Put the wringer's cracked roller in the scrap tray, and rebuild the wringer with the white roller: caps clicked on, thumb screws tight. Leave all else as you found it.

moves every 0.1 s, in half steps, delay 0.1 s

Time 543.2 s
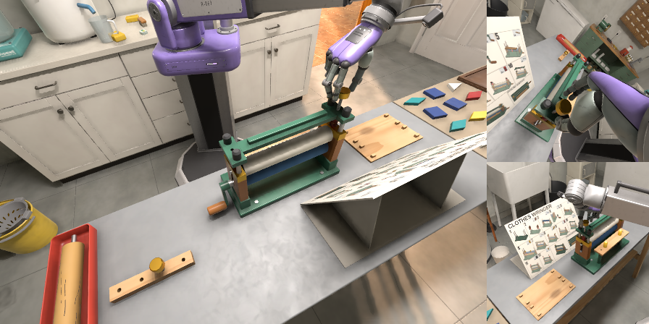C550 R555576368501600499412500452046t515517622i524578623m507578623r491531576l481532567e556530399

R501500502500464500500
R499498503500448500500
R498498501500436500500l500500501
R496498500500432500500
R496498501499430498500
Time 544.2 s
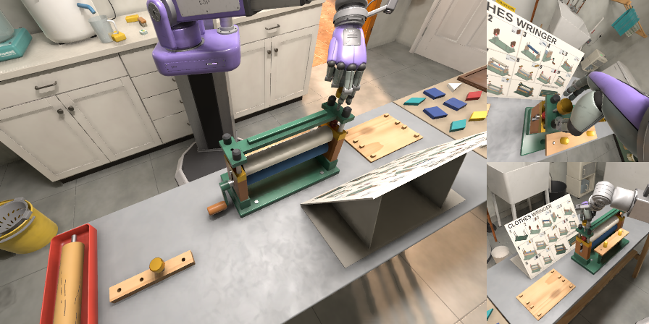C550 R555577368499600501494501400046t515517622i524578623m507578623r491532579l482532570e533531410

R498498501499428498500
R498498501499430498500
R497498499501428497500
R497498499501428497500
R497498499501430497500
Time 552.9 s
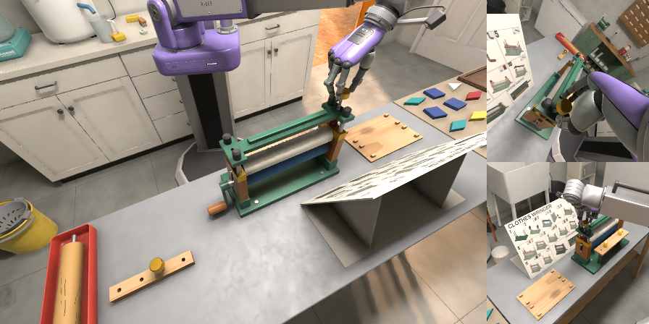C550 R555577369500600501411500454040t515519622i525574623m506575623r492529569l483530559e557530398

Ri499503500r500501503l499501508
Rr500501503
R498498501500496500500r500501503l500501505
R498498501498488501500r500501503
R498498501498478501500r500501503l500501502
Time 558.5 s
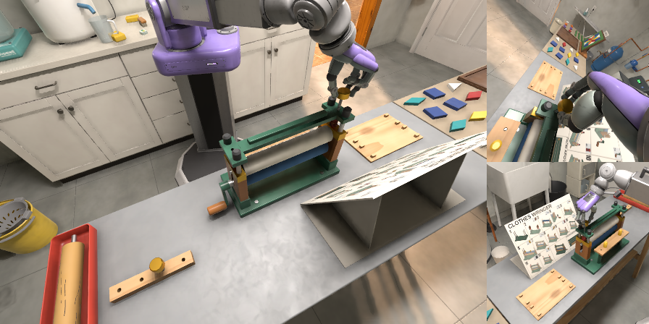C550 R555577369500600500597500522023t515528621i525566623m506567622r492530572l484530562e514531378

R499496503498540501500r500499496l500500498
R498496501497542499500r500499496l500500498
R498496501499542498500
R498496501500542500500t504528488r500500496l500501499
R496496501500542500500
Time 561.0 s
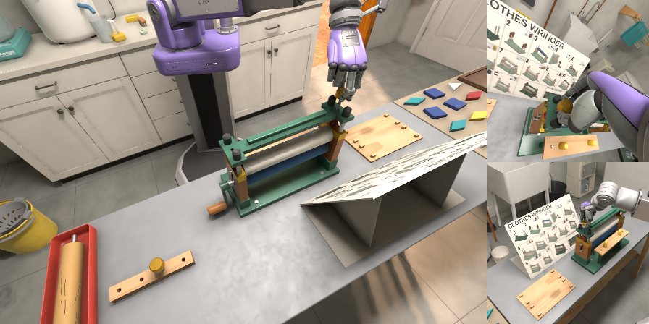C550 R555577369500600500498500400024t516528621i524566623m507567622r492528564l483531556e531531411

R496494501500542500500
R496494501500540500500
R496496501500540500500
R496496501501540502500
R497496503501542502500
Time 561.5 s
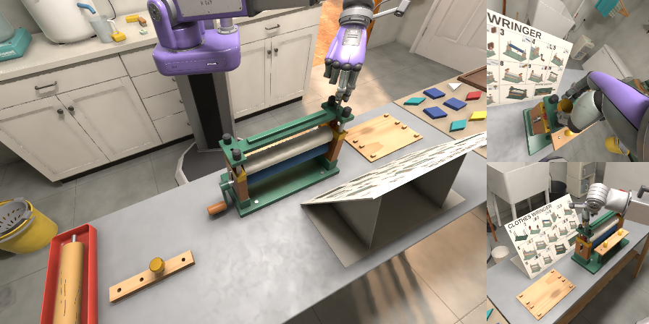C550 R555577369500600499462500408024t516528621i524566623m507567622r492528564l483531556e540531410

R497496503500542500500
R497496503500540500500t502527489
R499496503502540499500
R499496503502540499500
R499496503502542499500
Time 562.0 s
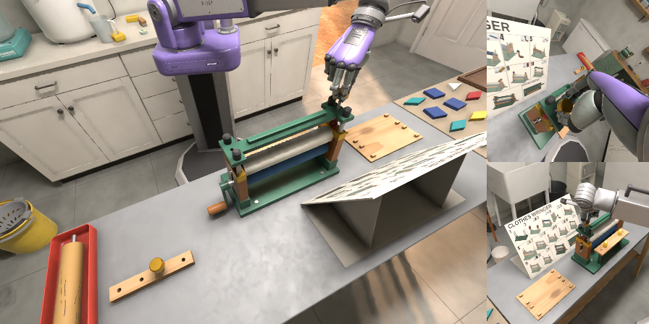C550 R555577369500600500428500430024t516528621i524566623m507567622r492528564l483531556e551531405

R499498503501542502500
R499498503501536502500
R499496503500528500500
R497496503502518499500
hold
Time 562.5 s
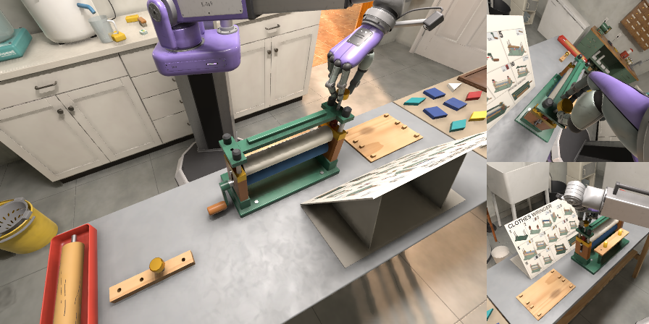C550 R555577368500600499412500453024t516528621i524566623m507567622r492528564l483531556e557531400

hold
Rt500520493i498488497m499489496
Rt500507498i499496499m500496499r500500499
Rt500499500i500501500m500501500r500500501
Rr499500500
Ri500501500m500501500r500500499
Rt500500499r500500499
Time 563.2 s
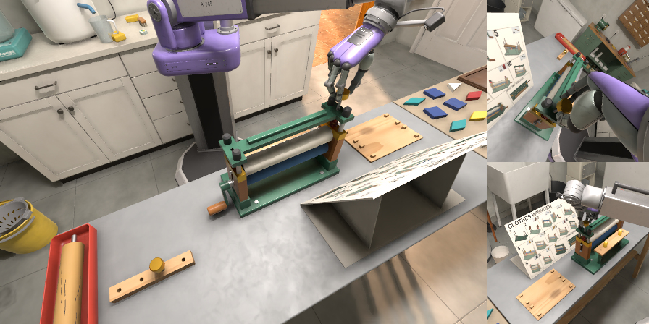C550 R555577369500600500411500454028t517526622i525569623m507569623r491528564l483531556e557531398

Rt500497500i500502500m500503500
Rt499493500i499506500m500506500r500500503l500500502
Rt499491501i499510500m500509500r500499505l500499506
Rt499494500i499507500m500506500r500501508l500500510
Rt499497500i500503500l500501510
Rm499500500r500501504
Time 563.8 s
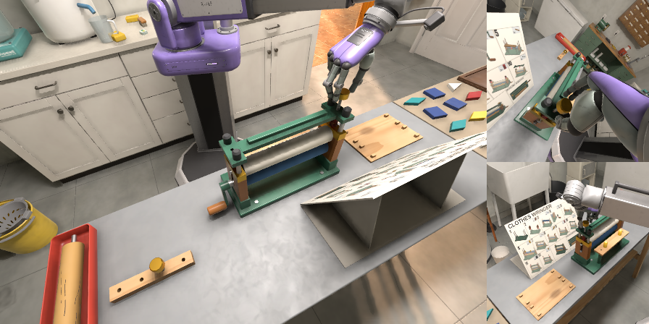C550 R555577369500600500411500454045t516518622i524578623m507578623r492528570l482530562e557530399

Rr500501503l500501505
R498498501499492498500r500501503l500501502
R500498500499484498500l500501502
R498498501498474501500r499501502l500501502
R498500501498464501500
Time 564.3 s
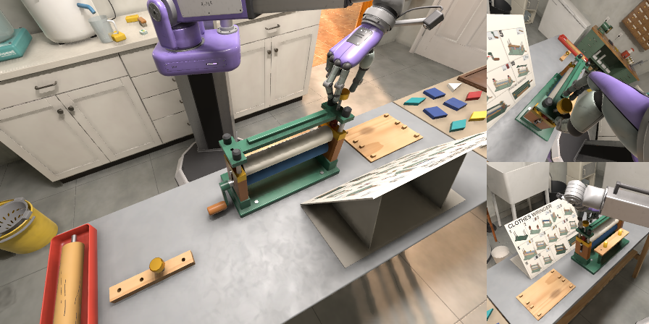C550 R555577369500600500414500449046t515517622i524578623m506578623r492530577l482532569e556530400

R496500501500448500500
R496498501499436498500
R496496501499430498500
R499496503499430498500
R498498501500430500500
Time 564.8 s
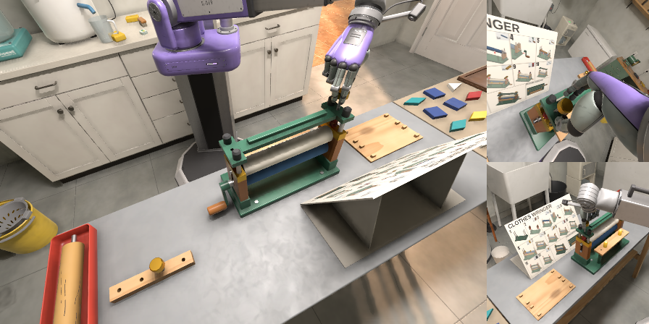C550 R555577369500600500451500413046t515517622i524578623m506578623r491531579l481532571e543531409

R498498501500428500500
R496498501499428498500
R496498501499430498500
R497498499499430498500
R500498500501430497500
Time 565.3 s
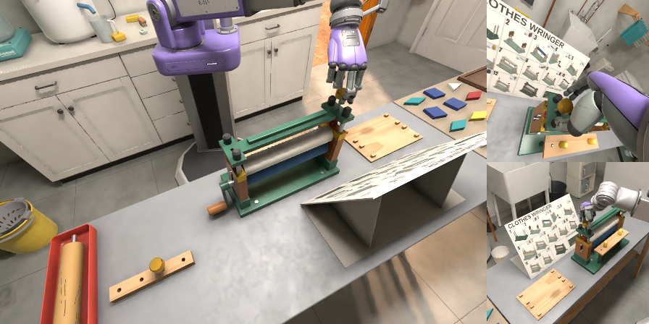C550 R555577369499600500506500400046t515517622i524578623m506578623r491531579l481532571e530531411

R498498501501428497500
R496498500501430497500
R496498500499430498500
R496498500501430497500
R496498501501428497500
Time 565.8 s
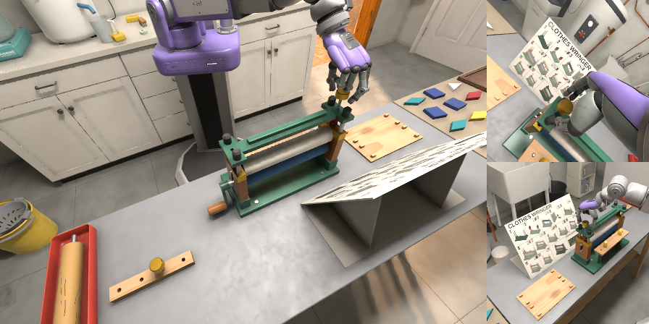C550 R555577369499600500564500423046t515517622i524578623m506578623r491531579l481532571e517531405

R497498499501428497500
R498498501502430499500
R498496501502428499500
R498496501502428499500
R498498501502430499500
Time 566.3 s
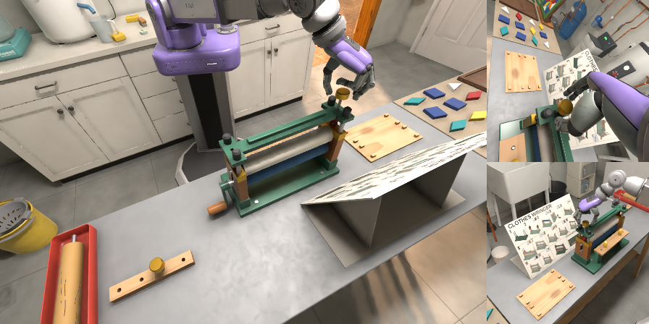C550 R555577369499600500598501482046t515517622i524578623m506578623r491531579l481532571e511531388

R499498498502440499500
R497498499502454499500
R497498499502468499500
R498498501502478499500
R498498501502486499500
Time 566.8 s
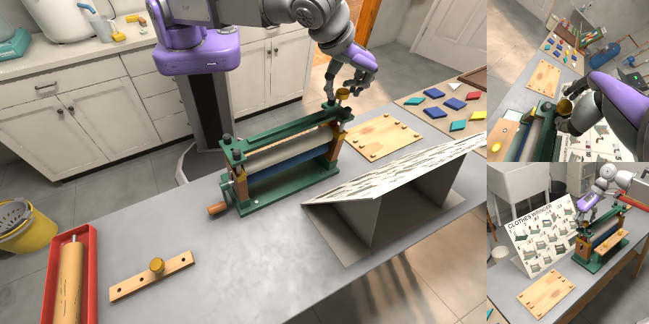C550 R555577368500600500598500522046t515517622i524578623m506578623r491531579l481532571e514531379

hold
hold
Rt500501500i500498500m500498500
Rt500504500i500494500m500495500
Rt500508500i500491500m500492500
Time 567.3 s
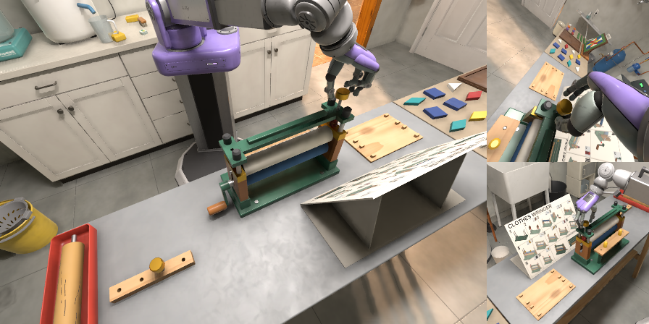C550 R555577368500600500596500528045t515517622i524577623m506577623r491531579l481532571e514531377

Rt500510500i500490500m500490500
Rt500510500m500490500
Rt500506500i500493499m500495500
Rt500503499i499496499m500498499r500500499
Rt501515495i498491498m500493497r500499497l501499498
Rt503526490i498486497m500487495r501499496l502499496
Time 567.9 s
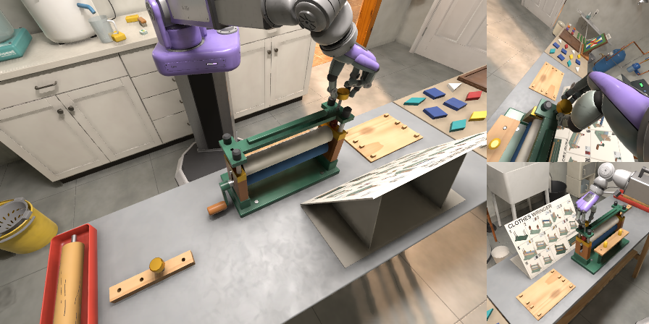C550 R555577368500600500596500528026t515525622i524566623m506566623r491531578l482532570e514531377

Rt503529488i498484496m500486494r501499496
R498498501500502500500t503530488i498483496m499485494r500499496l502500496
R499498503500508500500r500499496l502499496
R499498503498518501500m499485494r500499496l501499496
R499498503498528501500r500499496l501499496
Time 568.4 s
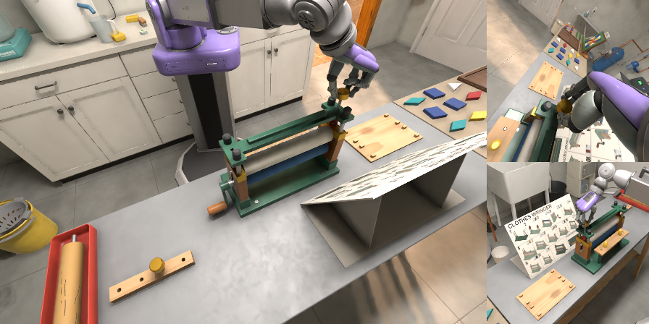C550 R555577368500600501597500524023t515526622i525564623m505565623r492529573l484531564e514531377

R498498501500536500500r500499496l500500496
R498498501500540500500r500499496
R498498501500542500500t505530488r500499496l500500498
R498498501498542501500
R496498501498540501500r500500497l500501498
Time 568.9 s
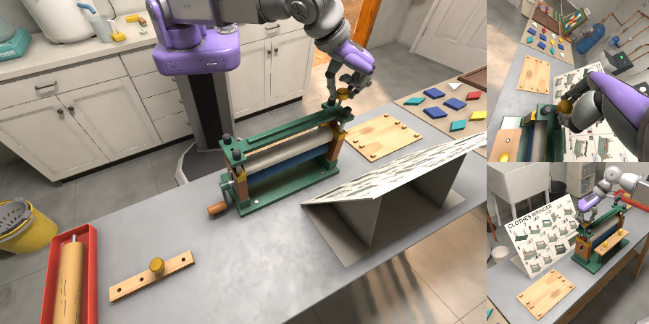C550 R555577368500600501600501491023t514526622i525564623m505565623r492528567l483530558e512531385

R496498501500540500500
R496498501499542498500
R496498501497542499500t506530488r500501498
R496498501498540501500
R496498501500542500500
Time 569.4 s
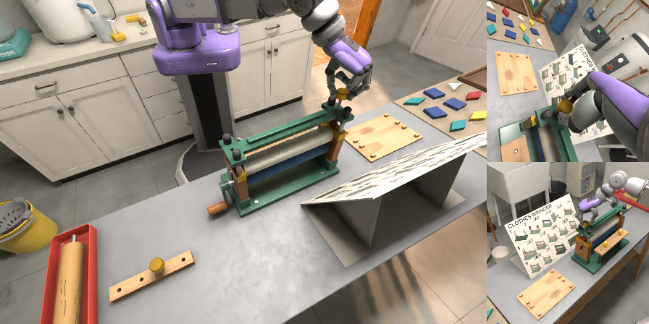C550 R555577368500600500590500456023t514526622i525564623m505565623r492528565l483531556e512532395

R497498503500542500500
R497498503500540500500t505528488r499500498
R499498503501540502500
R499498503499540503500
R497498503498542501500
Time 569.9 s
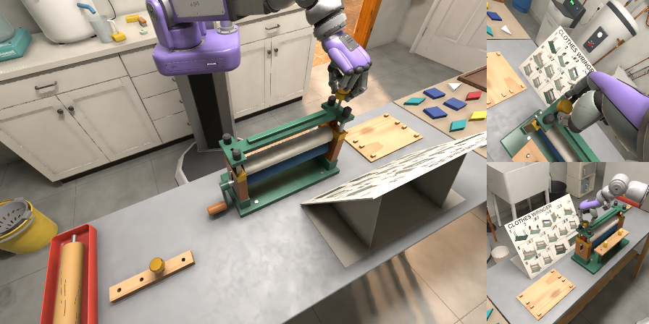C550 R555577368500600501568500427023t515527622i525565623m505565623r492528564l483531556e515532402

R497498503500542500500
R498498501501542502500
R499498503501542502500
R497498503500542500500
R497498503500540500500
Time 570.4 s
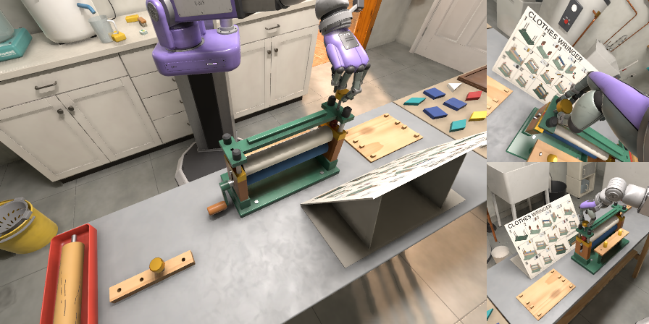C550 R555577368501600500536500407023t515527622i525565623m505565623r492528564l483531556e521532408

R497498503501540502500
R499498503501542502500
R499498503501542502500
R497498503501540502500t505527489i496483495m500486494
R497498503501542502500
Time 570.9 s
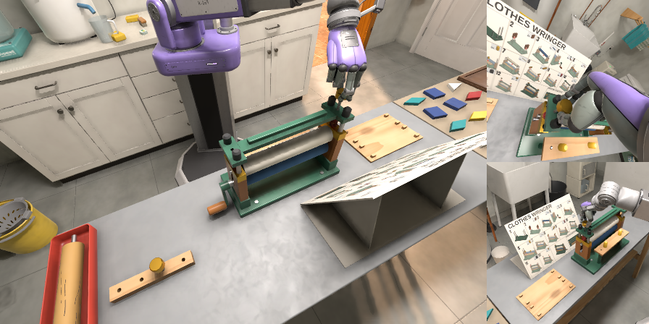C550 R555577368501600500501500400023t516527622i525565623m505565623r492528564l483531556e530532411

R500498504501542502500
R499498503502542499500t503528489i497481495m500485494
R499498503502542499500
R499498503501540502500
R499498503501540502500
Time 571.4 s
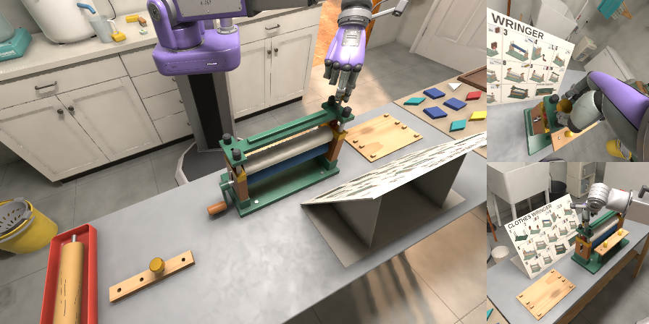C550 R555577369501600500464500407023t516527622i524566623m505565623r492528564l483531556e539531410

R499498503502542499500
R499498503502542499500
R499498503501540502500
R499498503501540502500
R499496503503542501500
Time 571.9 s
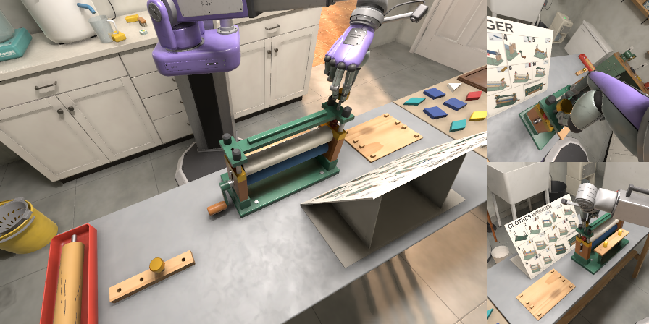C550 R555577369500600499433500425023t516527622i524565623m505565623r492528564l483531556e549531406

R499496503502542499500
R499498503502540499500t502527489i497482495
R499498503502532499500
R498498501503524501500
R499498503502514499500
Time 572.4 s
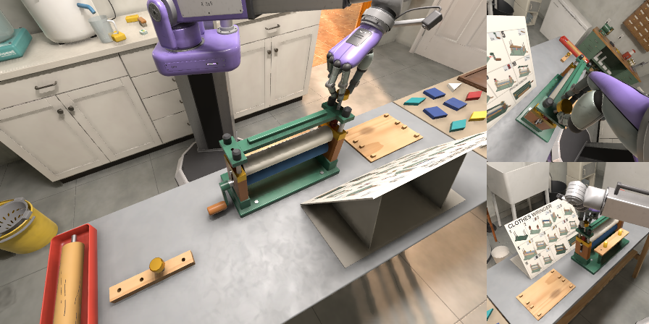C550 R555577368500600499413500451023t516527622i524565623m505565623r492528564l483531556e556531400

hold
Rt503528488
hold
Rt502522492i497486496m500488495r500500499
Rt501508498i499495499m500496499
Rt500499500i500501500m500501500r499500500
Rr499500500
Rt500499500r500500499
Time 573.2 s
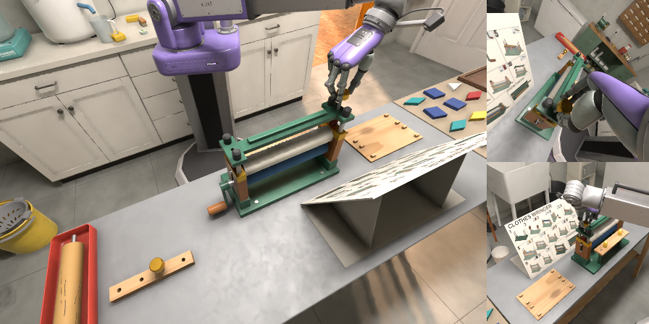C550 R555577369501600500411500455026t516526622i525567623m505567623r492528564l483531556e557531399

Ri499500500m500500499r500500499
Rt500497500i500502500m500502500r500500501l500500501
Rt500495500i499507500m500507500r500500503l500499504
Rt500492500i499511499m501510500r500501506l500499507
Rl500500505
Ri500504500r500503506l500501508
